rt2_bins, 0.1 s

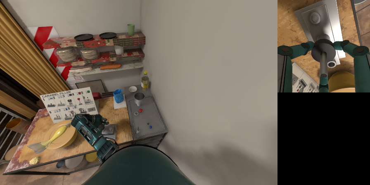R 409 316 973, 1 1 -100, -73 68 0, 46, tips 0 -32 152, 27 16 152, -27 16 152. Base. Head 0 48. Camera 109 1 1733, 67 0 -74, 0 -100 0

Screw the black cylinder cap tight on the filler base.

0 128 128 128 128 128 106 200 128 123 130 134 132 131 122 132 132 128 128 128 128 128
